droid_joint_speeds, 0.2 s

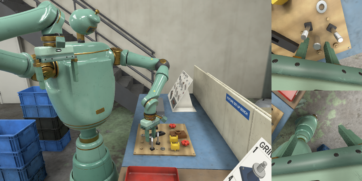R joints 141 65 -106 122 -105 129 -168, 328 -292 450, 0 0 -100, 0 -100 0, 110. L joints 84 30 -119 102 91 -70 94, 393 140 42, 0 0 -100, -9 -100 0, 40. Torso joints 401. Base. Camera 925 -584 588, -63 73 -28, 76 64 -4

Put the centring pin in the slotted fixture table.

[0.00, 0.00, 0.00, 0.00, 0.00, 0.00, 0.00, 0.00, 0.00, 0.00, 0.00, 0.00, 0.00, 0.00, -0.01, 1.00, 0.000, 0.000, 0.000, 0.00]
